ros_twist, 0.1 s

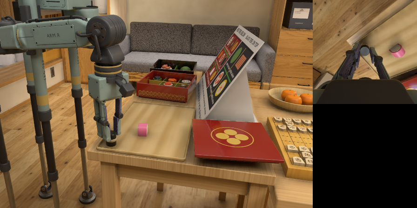R 512 -463 806, 0 0 -100, 58 82 0, 27. Base. Camera 751 -1067 1133, -18 91 -37, 98 21 2

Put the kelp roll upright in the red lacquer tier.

twist: {linear: {x: 0.000, y: 0.000, z: 0.120}, angular: {x: 0.01, y: 0.02, z: -0.06}}
gripper: {position: 0.027}
cmd_vel: {linear: {x: 0.000, y: 0.000}, angular: {z: 0.00}}
